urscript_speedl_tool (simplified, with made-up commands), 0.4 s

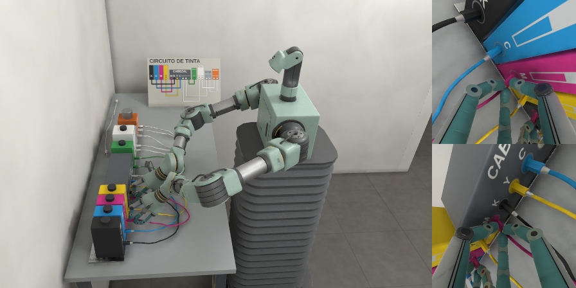R -286 1121 1232, -66 75 -7, 74 66 8, 8, tips 0 -19 147, 8 2 144, -8 2 144. L -272 1124 1103, -66 75 -6, -75 -66 -7, 8, tips 0 19 147, 8 -2 145, -8 -3 145. Base. Camera 1181, 3 56 83, 100 -4 0

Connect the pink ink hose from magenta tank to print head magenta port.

right: speedl(in_tool([0.000, -0.012, 0.007, 0.10, 0.00, 0.00]), a=5)
right: rq_move(255)
right: set_thumb([0.000, 0.000, 0.000])
right: set_index([0.000, 0.000, 0.000])
right: set_middle([0.000, 0.000, 0.000])
left: speedl(in_tool([0.002, 0.014, 0.010, -0.11, -0.01, -0.01]), a=5)
left: rq_move(255)
left: set_thumb([0.000, 0.000, 0.000])
left: set_index([0.000, 0.000, 0.000])
left: set_middle([0.000, 0.000, 0.000])
set_base([0.000, 0.000, 0.000])
